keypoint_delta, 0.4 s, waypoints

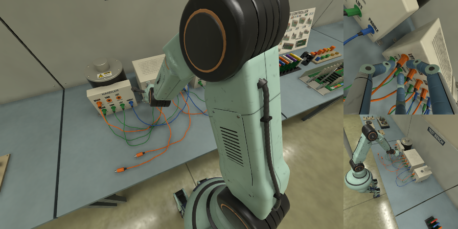R -119 533 520, -29 63 72, 68 -38 62, 30, tips 0 -23 147, 20 11 146, -20 11 147. Base. Head -22 55. Camera 669, 0 82 57, 100 0 0

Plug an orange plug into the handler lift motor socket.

R510481450466500470454496490t500499499i500500500m500500500 B500500500
